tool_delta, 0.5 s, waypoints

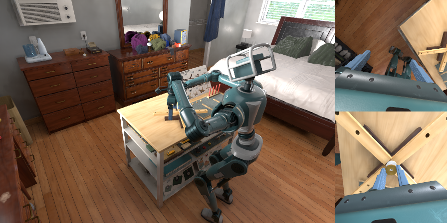R 139 864 1367, 0 100 0, -93 0 38, 29. L 45 591 890, 0 100 0, 23 0 97, 110. Base. Camera 978, 1 55 83, 100 -3 0

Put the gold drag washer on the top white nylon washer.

R501501508500500500471 L500500500 B500500500
